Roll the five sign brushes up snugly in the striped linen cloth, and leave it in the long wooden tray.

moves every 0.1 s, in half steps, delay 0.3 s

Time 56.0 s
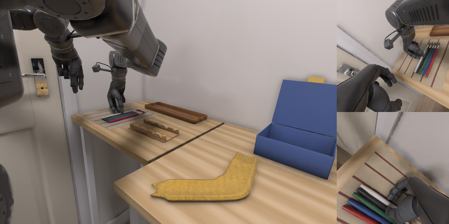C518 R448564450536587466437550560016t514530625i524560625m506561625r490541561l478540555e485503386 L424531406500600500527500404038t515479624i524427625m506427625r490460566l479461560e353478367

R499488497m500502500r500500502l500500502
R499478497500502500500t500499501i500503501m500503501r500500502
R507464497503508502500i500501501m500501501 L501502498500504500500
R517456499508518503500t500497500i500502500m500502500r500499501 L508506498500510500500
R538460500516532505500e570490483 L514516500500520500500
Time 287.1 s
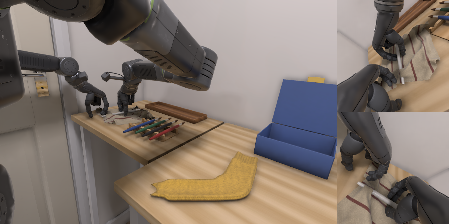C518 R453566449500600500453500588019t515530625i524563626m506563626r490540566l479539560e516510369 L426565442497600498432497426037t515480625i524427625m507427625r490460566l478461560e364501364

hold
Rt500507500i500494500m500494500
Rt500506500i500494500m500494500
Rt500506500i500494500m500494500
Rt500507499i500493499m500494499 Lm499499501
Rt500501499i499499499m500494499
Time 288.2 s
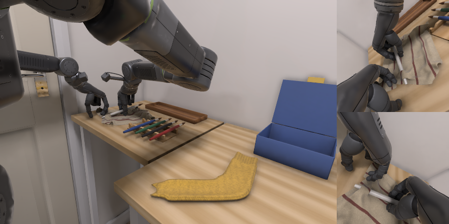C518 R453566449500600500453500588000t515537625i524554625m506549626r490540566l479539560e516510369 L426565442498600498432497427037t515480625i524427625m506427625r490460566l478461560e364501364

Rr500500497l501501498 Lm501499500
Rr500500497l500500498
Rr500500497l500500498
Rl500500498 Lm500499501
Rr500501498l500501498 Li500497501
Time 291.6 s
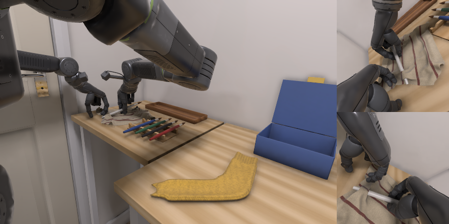C518 R453564450500600500453500588000t515542623i523554625m506551624r491540564l479539558e516509370 L426565442498600498432497426038t515480625i524427625m506426625r490460566l478461560e364501364

R508494505i500497499r499501498
R514494511t500505498m500497498l500501499
R519492514m500497499l500501499
R523494517r500501499 Lm500500501
R523492517t500504499m500498499
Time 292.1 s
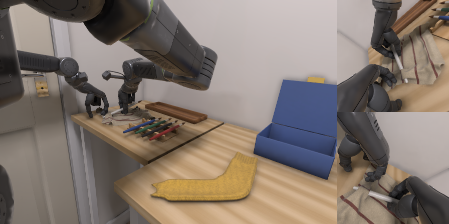C518 R454564450500600500452500588000t515542624i523552625m506550625r490540560l479540555e516509370 L426565442498600498432497426038t515480625i524426625m506426625r490460566l478461560e364501364

R525494516t500503499r500501500
R524492518
R524492518t500504499r500500501l500500501e502486504
R522490518e500488504 Li499500501
R523492517
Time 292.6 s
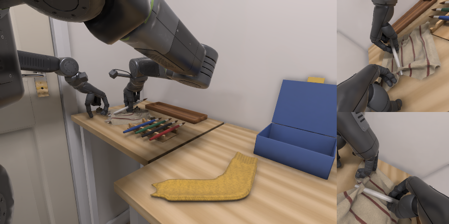C518 R459563454500600500452500588000t515542624i524552625m506550625r490541559l478541554e517508370 L426565442498600498432497426038t515480625i524426625m506427625r490460566l478461560e364501364

R519494512
R514496509
R508496505 Li500499500
hold
Lm500499500
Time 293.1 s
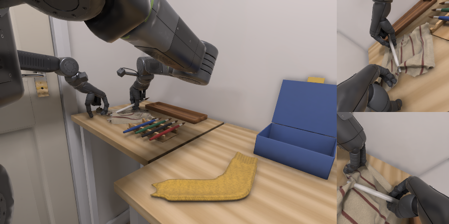C518 R465562459500600500452500588000t515542624i524552625m506550625r490541560l478541555e516506371 L426565442498600498432497426038t515480625i523427626m506427626r490460566l478461560e364501364

hold
Li501499500
R497498498
R490502494
R483508489
R478510486
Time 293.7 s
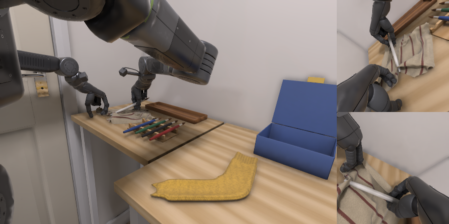C518 R467562460500600500452500588000t515542624i524552625m506550625r490541560l478541555e516506371 L426565442498600498432497426038t515480625i524427626m506427625r490460566l478461560e364501364

R478510486
R483506489t500498499i500503500m500504500r500500501l501499501
Rt500487500i501512501m500516501r500500502l501499503 Lm500500499
Rt500479501i501521501m501521502r500501503l501499503 Li500500499
Rt500479501i500519500m500517500r500500503l500499504
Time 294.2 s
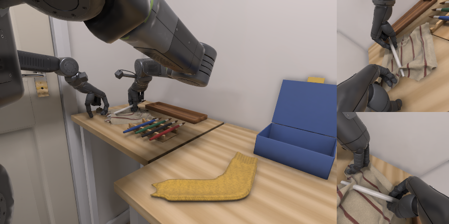C518 R463564458500600500452500588000t515542624i524552625m506550625r490541560l478541555e516507371 L426565442498600498432497426038t515480625i524427625m506427625r490460566l478461560e364501364

Ri499513499m500512499l500500502 Lm500500501
Lm500500501
Rr500499501 Li500500501
R499498497
Rr500499501 Li499500501
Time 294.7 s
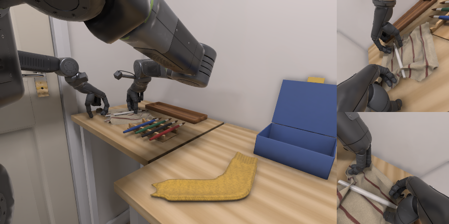C518 R462564457500600500452500588039t515519625i524574625m507573625r490541564l479539559e516508371 L426565442498600498432497426038t515480625i524426624m506427625r490460566l478461560e364501364

Rr500500501
Rr500500501
L496504495
Lm500499501
hold
Li500501501
R495496497t500506499i500496500m500495500
R489498491500494500500i500490500m500490500 Li501501500
R479498484500488500500t500505500m500495500 Lm500499500
R471498479500484500500t500503500i500496500m500495500
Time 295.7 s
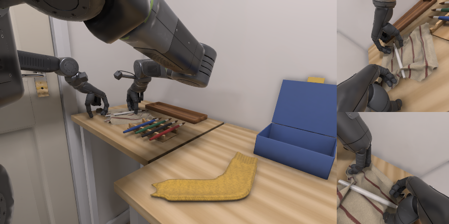C518 R462564457500600500452500588042t515518625i523575625m507575625r490540566l479539559e516508371 L426565442498600498432497426038t515480625i523427626m506427626r490460566l478461560e364501364

R467498477500482500500t500503500i500498500
R469500478500484500500t500504500m500497500
R479500484500488500500t500499500i500501500m499500500
R488500493t500504499i500498499m500497499r500500499l500500499 Li500499500
R495498497t499501500i500499500m500499500r499500500l500499500
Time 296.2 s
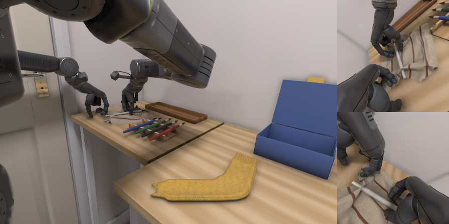C518 R457565454500600500443500582026t516525624i523566625m507566625r490540566l479539559e515508371 L426565442498600498432497426038t515480625i524427626m506427625r490460566l478461560e364501364

Rt500502500i500499500 Lm500499500
Rt500504499i500499500m500499499r500500498l501500498
Rt500505499i500498500m500498499r500500497
Rt500502501i500497501m500496501r500500501l500500501
Rt500501501i500497501m500497501r500500502l500500502
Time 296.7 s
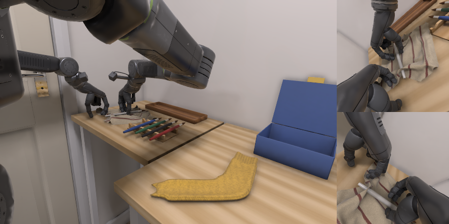C518 R455565452500600500440500580022t515528624i523565625m506565625r490540566l478539559e515509371 L426565442498600498432497426038t515480625i524427625m506426625r490460566l478461560e364501364

Rt500501501i500496500m500496501
Rt500504500i500494500m500495500
Rt500504500i500494500m500495500
Rt500505500i500495500m500494500
Rt499500500i500494500m500494500
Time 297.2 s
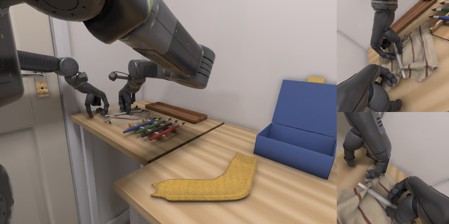C518 R455565452500600500440500580014t515532624i523560626m506560625r490540566l479539559e515509371 L426565442498600498432497426038t515480625i524427625m506426625r490460566l478461560e364501364

Rt500503499i500498499m500499499
Rt500507498i499497499m500498498r500500498l500500498 Li499500500
Rr500500497
Rt501508498i499497499m500497499l501500497
Rr500500497 Lm500500501
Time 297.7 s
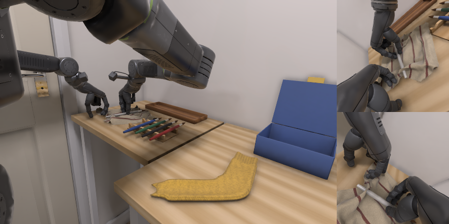C518 R455565452500600500440500580007t515533625i524554626m507555626r490540566l479539559e515508371 L426565442498600498432497426038t515480625i524427625m506426625r490460566l478461560e364501364

Rr500500497l501501498
Rl500501498 Li501500501
hold
Rr500501498l500501498 Li501500500
Rt500504499i500498499m500498499r500501499l500500499
Rt500501500i500499500m500499500r500500501l500500501
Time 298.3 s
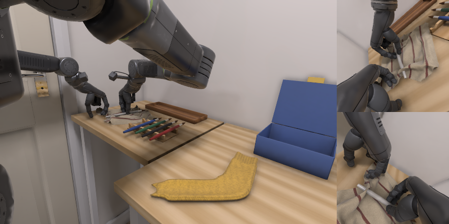C518 R455565452500600500440500580005t515535624i523555626m507555626r490540561l479540555e515508371 L426565442498600498432497426037t515480625i524427626m506427626r490460566l478461560e364501364

Rt500499500i500501500m500501500
Rt500498500i500502500m500502500 Lm500499500
Rt500498500i500503500m500503500
Rt500497500i500503500m500503500 Li500499500
Rt500497500i500503500m500503500
Rt500499500i500504500m500504500r500500502l500500501
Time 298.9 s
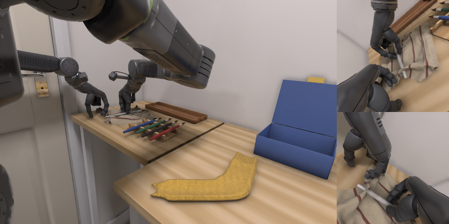C518 R455565452500600500440500580008t515533625i524556626m507556626r490540561l478540555e515508371 L426565442497600498432497426037t515480625i524427625m506427625r490460566l478461560e364501364

Rt500501500l501499503
Rm499502500r500500502
R499498497r500500502l501499503
R499502497r500500502
Rt500506500i500494500m500494500r500500502
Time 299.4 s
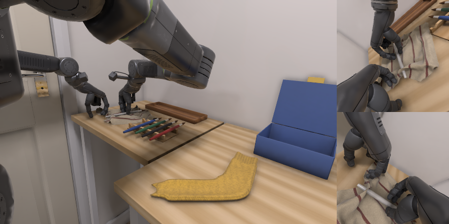C518 R455565452500600500440500580016t515531625i524561626m507561626r490540563l478540556e515509371 L426565442497600498432497426038t515480625i524427625m506427625r490460566l478461560e364501364

hold
R499498497t500506500i500493500m500494500 Li499499501
Rt500503499i500497499m500498499
Rt501508498i499494498m500495498r500500499l500500499
Rt501510497i499494498m500495498r500500497l500500497
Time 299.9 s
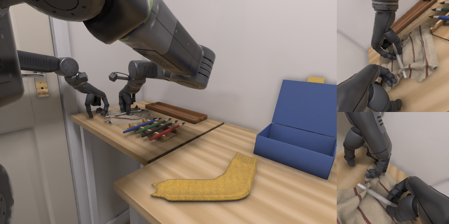C518 R455565452500600500440500580009t515535625i524558626m506558626r490540566l479539559e515509371 L426565442497600498432497426038t515480625i524427625m506427625r490460566l478461560e364501364

Li500499500
Rr500500497
Rr500500497l501501498 Li501499500m500501500
hold
hold
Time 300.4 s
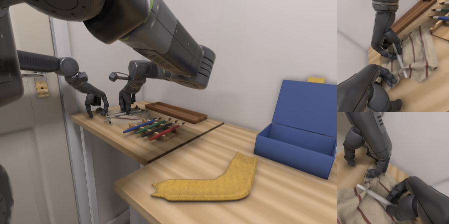C518 R455565452500600500440500580007t515535625i524556626m507557626r490540563l479539557e515509371 L426565442498600498432497427038t515480625i523427626m506426625r490460566l478461560e364501364

Rr500501498l500501498
R498498499501500498500
R498496499505500496500
R497490498507500493500
R498486496510500488500 Lm500499500
R496480495512500484500
R498480496513500482500
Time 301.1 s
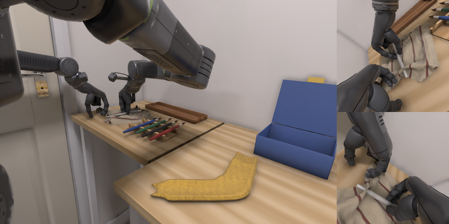C518 R455565452502600501440500580007t515535625i524556626m507557626r490541559l479541553e515509371 L426565442498600498432497426037t515480625i524427625m506427625r490460566l478461560e364501364

R500480500512500484500
R507484504507500488500
R512486507504500493500
R517490511502500497500
R519492514
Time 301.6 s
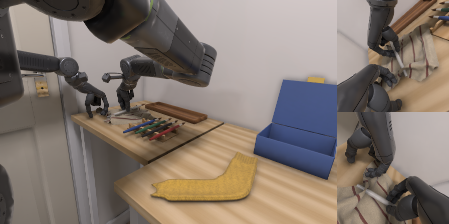C518 R455561453514598511440500580007t515535625i524556626m507557626r490541559l479541553e516507371 L426565442498600498432497426038t515480625i524427625m506427625r490460566l478461560e364501364

R521492516 Li500499500
R521490516
R523490517
R521492516
R521494516e502488504 Lm500500501
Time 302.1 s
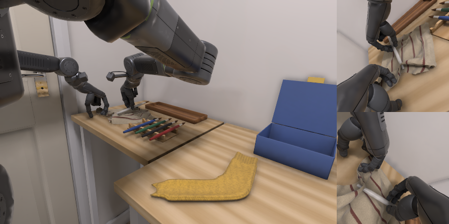C518 R460560456516598512440500580007t515535625i524556626m507557626r490541559l479541553e516506371 L426565442498600498432497426038t515480625i524427625m506427625r490460566l478461560e364501364

R517494511
R512494507
R507496504 Li500499501
hold
hold
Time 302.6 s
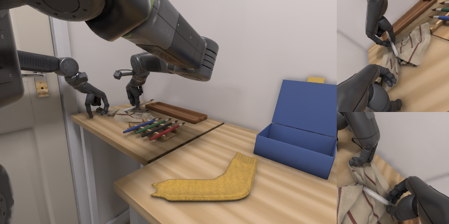C518 R465558460516598512440500580007t515535625i524556626m507557626r490541559l479541553e517504372 L426565442498600498432497426038t515480625i524427625m506427625r490460566l478461560e364501364

Lm500499500
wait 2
R501496498
R505494503 Li500499500
R512492507
R517492511
R520490513
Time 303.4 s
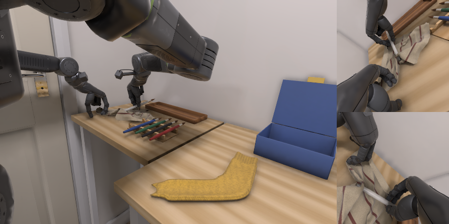C518 R466558460516598512440500580007t515535625i524556626m507557626r490541559l479541553e517504372 L426565442498600498432497426038t515480625i524427626m506427625r490460566l478461560e364501364

R523490517
R521488516
R519490514
R514490511
R510494506
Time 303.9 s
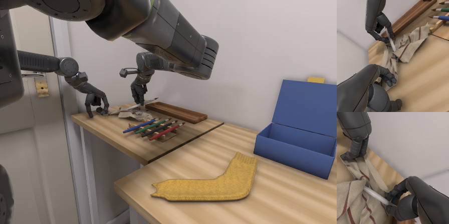C518 R470557463516598512440500580007t515535625i524556626m507557626r490541559l479541553e517503372 L426565442498600498432497426038t515480625i524426626m506427625r490460566l478461560e364501364

R505496503
hold
hold
hold
hold
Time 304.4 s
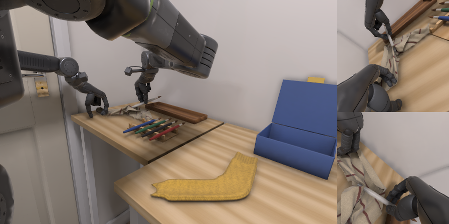C518 R474556466516598512440500580007t515535625i524556626m507557626r490541559l479541553e516502373 L426565442498600498432497426038t515480625i524426625m506427625r490460566l478461560e364501364

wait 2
R500496493t499510497
R500496486500498500500t499511497i499494498r499501499
R503496476500496500500l500500499
R505496470500494500500t500511497m499495498 Li500500499
R506496464499494502500t501511497r500501499
R506496461499494502500
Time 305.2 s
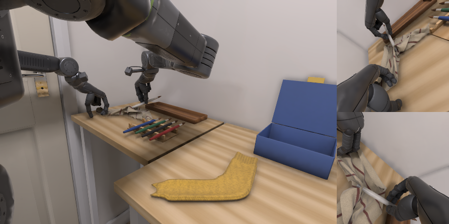C518 R474556465516598512440500580007t514535625i524556626m507557626r490541559l479541553e517502372 L426565442498600498432497426038t515480625i524426625m506427625r490460566l478461560e364501364

R504498460497494501500
R504496460497492501500 Li500500501
R502496459497492501500
R502496459499492502500
R500498460498492503500
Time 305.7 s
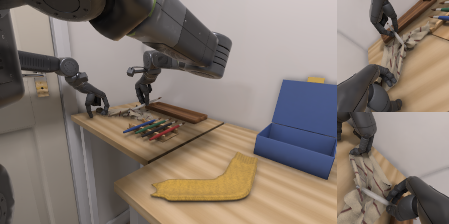C518 R475556457515598512436500577007t514535625i525555626m506557626r490543558l478541553e524502367 L426565442497600498432497427038t515480625i524427624m506427625r490460566l478461560e364501364

R500500460498492503500
R498498461496492502500
R498496461496492502500
R497498460497492501500
R496498457499492502500
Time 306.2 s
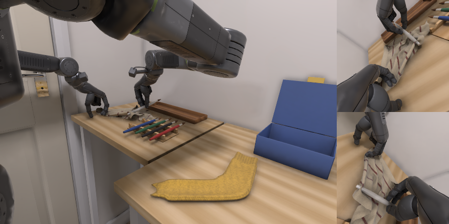C518 R476556448512599512431500572007t514535625i525555626m506557626r490543558l478541553e530500361 L426565442498600498432497426038t515480625i524426625m506427625r490460566l478461560e364501364

R495498459499494502500
R495498459499494502500 Li500501501
R493498462497494501500
R494498465497494501500
R495498473499494502500
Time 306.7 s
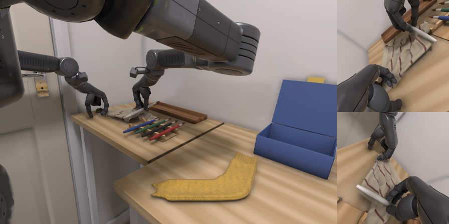C518 R475555438510599511426500568007t514535625i525555626m506557626r490543558l478541553e535498356 L426565442498600498432497426038t515480625i524427625m506427625r490460566l478461560e364501364

R497498479 Li501500500
Li501500499
hold
Li500500499
hold
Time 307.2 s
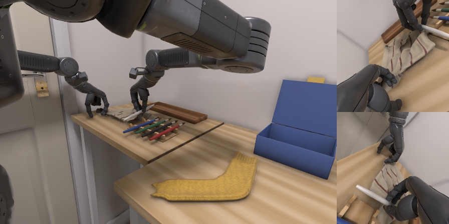C518 R474556431509599511423500564007t514535625i525555626m506557626r490543558l478541553e538497352 L426565442498600498432497426038t515480625i524427626m506426625r490460566l478461560e364501364

hold
R500496493498500499500 L496496495
R501498487497500501500 L496486495i500500501m500501501
R505498477495500504500 L498470492500496500500
R506500468494500506500 L500456486500488500500m500501500e471470508
R507500467494500506500 L500452474501474498500e459462509
R507502467494500506500 L500450462501464498500e454460506
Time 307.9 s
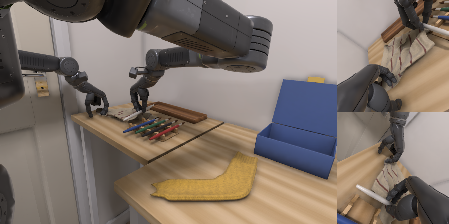C518 R475556430508599510423500564007t514535625i525555626m506557626r490543558l478541553e538496351 L426565442497600498432496426038t515480625i524427625m506426626r490460566l478461560e364501364

R506502468494500506500 L501454453502456497500m500499500e458478502
R505504470493500503500 L501456453504454498500e471488501
R503504476496500502500 L503466462501460498500e487496499
R503502483496500502500 L502474475501472498500
Rt502511497i498494498m500495498 L501486487500486500500
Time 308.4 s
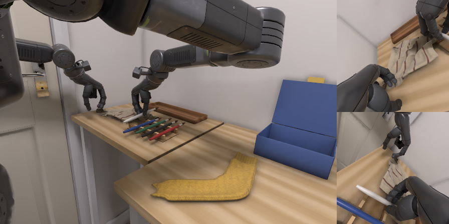C518 R476556423504600505423500564007t514535625i525555626m506557626r490543558l478541553e542493347 L426554435498600498450498414037t515480625i524427626m506427626r490460566l478461560e353493366

L500494493500494500500
hold
hold
hold
R498506499
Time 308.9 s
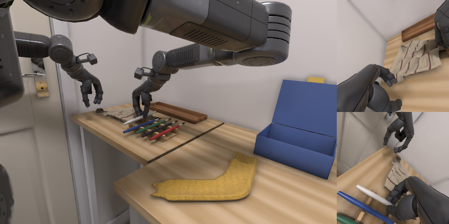C518 R477557419502600502423500564007t515535625i524555626m506557626r490543558l478541553e543492345 L427549430499600500469499405038t515480625i524427626m506426626r490460566l478461560e351492366

R498516499499502502500
R498524499498504503500
R498520499498504503500t501509497i499495498m500497498
R497512498t500503499i500498499m500499499
Rt500499500i500501500m500501500
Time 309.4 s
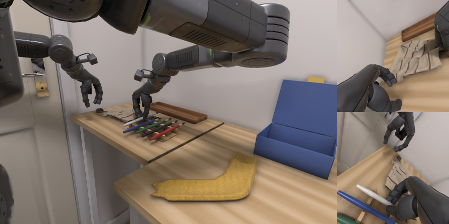C518 R477560420501600501424500565007t515535625i524555626m506557626r490543558l478541553e542493345 L427550430500600499469499405038t515480625i524427626m506426626r490460566l478461560e351493366

Rt500498500i500501500m500501500
Rt500498500i499502500m500502500
Rt500497500i500502500m500502500
Rt500495500i500507500m500505500r500499501l500500501
Ri500507499m500505499r500500502l500499504
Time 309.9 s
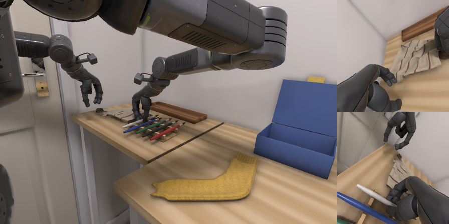C518 R477562420500600500425500566010t514533625i524557626m507559626r490543558l478541553e542494346 L427550430500600499469499405038t515480625i524427626m506426626r490460566l478461560e351493366

Rt501498499i500505499r500497504l500499503
Rt501500499r500497504l500500503
R498496499r500498504l500500503
R498488499t500501500i500499500r500500502l500500502
R500480500m500499500r500500502 L499498497500502500500
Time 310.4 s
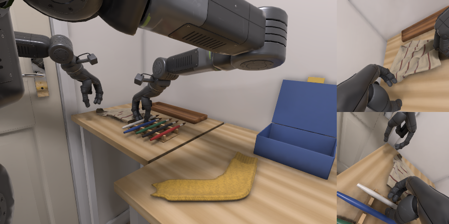C518 R477562420500600500425500566021t515529625i524564625m507564625r490541561l478540556e542494346 L427550430500600499469499405038t515480625i524427626m506426626r490460566l478461560e351493366

R501470506r500500502l501500501 L508500495501506498500
R501468513 L519502493504514498500
R504472528r500501501 L536504487505524496500
R505484541500498500500r500501501l500499501 L551508483508534495500
R507492552e480512532 L564512481508540495500
